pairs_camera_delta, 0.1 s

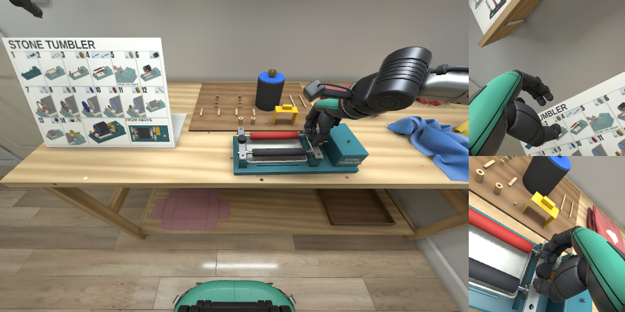R 219 -56 435, 0 66 75, 6 -75 66, 32, tips 14 23 124, 24 70 125, 6 70 125, -10 41 60, -22 40 56. L -335 -270 260, -9 20 98, 15 97 -18, 38, tips 15 -20 125, 24 -73 125, 6 -73 125, -10 -40 66, -21 -39 59. Base. Head 0 34. Camera 375, 0 -65 -76

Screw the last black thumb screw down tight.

R: position x=+1 y=-1 z=+0 rotation rx=+0.4 ry=-16.8 rz=-18.6 grip=-1 thumb thumb_x=+0 thumb_y=+1 thumb_z=+0 index index_x=+0 index_y=+0 index_z=+0 middle middle_x=+0 middle_y=-1 middle_z=+0 ring ring_x=+0 ring_y=-1 ring_z=+5 little little_x=+1 little_y=+0 little_z=+2 | L: position x=+0 y=+0 z=+0 grip=-1 thumb thumb_x=+0 thumb_y=+0 thumb_z=+0 index index_x=+0 index_y=+0 index_z=+0 middle middle_x=+0 middle_y=+0 middle_z=+0 ring ring_x=+0 ring_y=+0 ring_z=+0 little little_x=+0 little_y=+0 little_z=+0 | base forward=+0 left=+0 turn_left=+0.0
